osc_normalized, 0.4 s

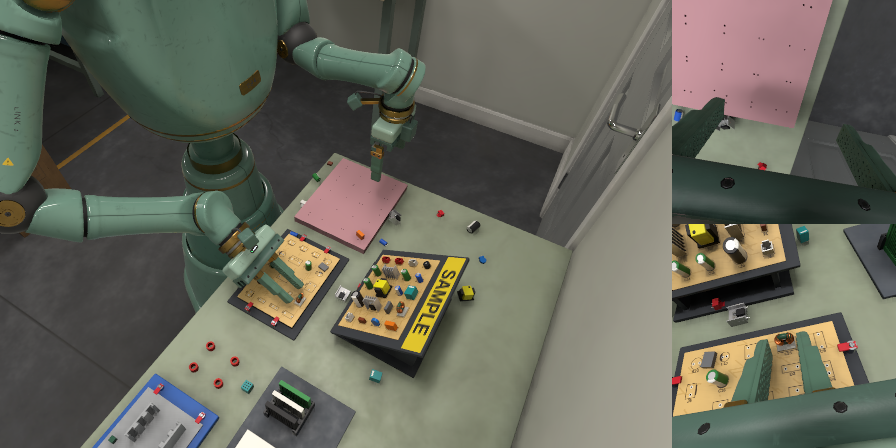R 368 -222 839, 82 0 -57, 0 -100 0, 25. L 389 135 897, 0 0 -100, 0 100 0, 110. Base. Camera 650 -555 1585, -30 54 -79, 86 51 1

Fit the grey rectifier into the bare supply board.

[-0.034, -0.005, 0.117, 0.000, 0.000, 0.000, 0.54, 0.000, 0.000, 0.000, 0.000, 0.000, 0.000, -1.00, 0.000, 0.000, 0.000]
